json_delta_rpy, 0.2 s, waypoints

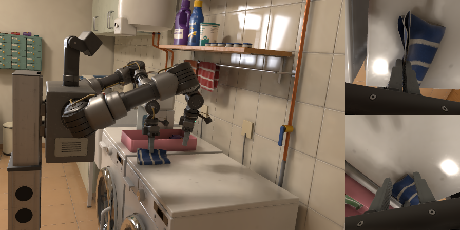R 563 -45 981, 0 24 -97, -50 -84 -21, 40. L 438 79 901, 0 -17 -99, 1 -99 17, 4. Base. Camera -54 -1429 1375, 36 92 -18, 93 -35 8

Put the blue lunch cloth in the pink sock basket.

{"right": {"position": {"x": 0.2, "y": -0.1, "z": -0.3}}, "left": {"position": {"x": 0.7, "y": 0.3, "z": 2.3}, "rotation": {"roll": 0.4, "pitch": 0.0, "yaw": 0.4}, "grip": 0.00}}
